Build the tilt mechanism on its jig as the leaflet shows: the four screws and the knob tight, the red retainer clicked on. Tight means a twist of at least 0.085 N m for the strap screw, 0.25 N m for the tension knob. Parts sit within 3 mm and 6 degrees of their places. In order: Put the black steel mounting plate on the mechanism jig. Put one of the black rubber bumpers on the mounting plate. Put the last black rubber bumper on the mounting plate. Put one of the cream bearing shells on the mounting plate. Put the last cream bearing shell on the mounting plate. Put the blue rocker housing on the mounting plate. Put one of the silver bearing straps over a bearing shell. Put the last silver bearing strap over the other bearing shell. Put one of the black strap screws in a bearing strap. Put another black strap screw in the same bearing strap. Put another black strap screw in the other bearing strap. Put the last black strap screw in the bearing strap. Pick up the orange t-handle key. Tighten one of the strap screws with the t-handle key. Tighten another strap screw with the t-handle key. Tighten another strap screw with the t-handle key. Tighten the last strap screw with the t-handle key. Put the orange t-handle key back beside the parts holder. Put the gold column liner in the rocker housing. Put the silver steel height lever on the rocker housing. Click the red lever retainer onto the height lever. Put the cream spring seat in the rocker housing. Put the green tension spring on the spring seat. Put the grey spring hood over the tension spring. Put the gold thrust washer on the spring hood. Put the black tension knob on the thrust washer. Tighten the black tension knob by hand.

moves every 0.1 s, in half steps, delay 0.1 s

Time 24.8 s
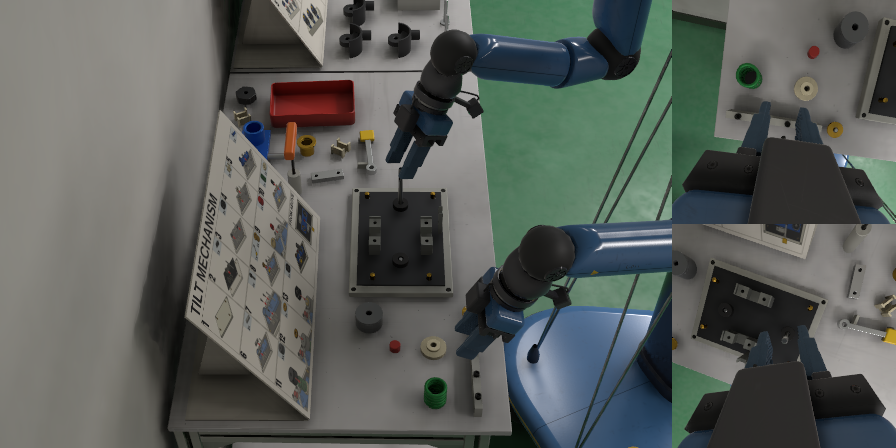C548 R515792549463591480453500588035e608765586 L537806463457590502504500600035e638764483

R468474551506484488500
R451496576511476482500
R442520592517468477500
R438540599521462473500 L498500500
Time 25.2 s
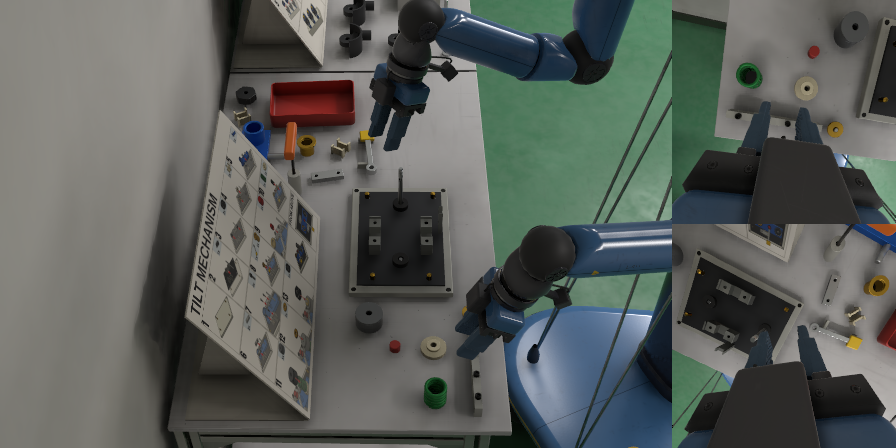C548 R506790564478596483438500578040e592763583 L537806463457590502504500600035e638764483

R436556603523460475500
R440570600525462479500
R453576582521470485500
R463572563516480491500
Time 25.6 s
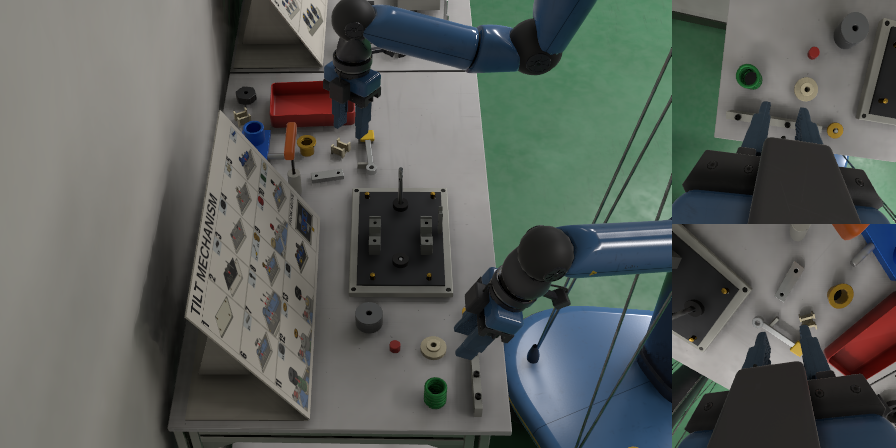C548 R493805585498600495419501558040e573758586 L536806463457590502504500600035e638764483

R478556537510490496500
R491536514506496500500
R500518502
R500506498
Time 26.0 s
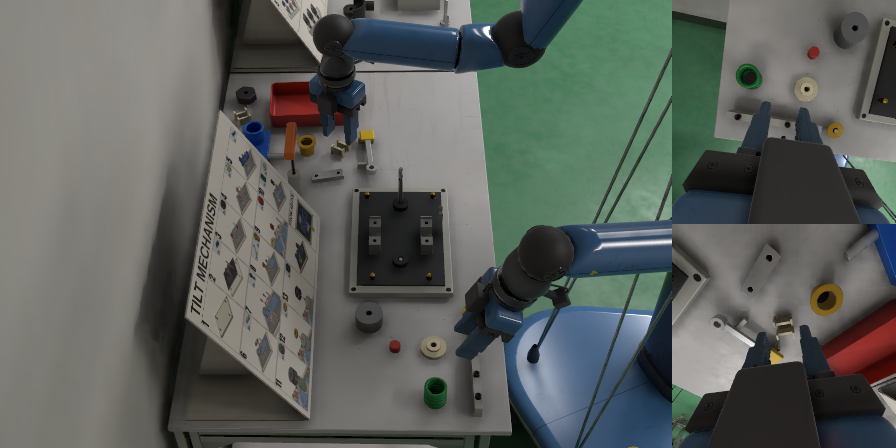C548 R490814590500600500416500554040e569757587 L536806463457590502504500600035e638764483

hold
hold
R500508498
R498518498
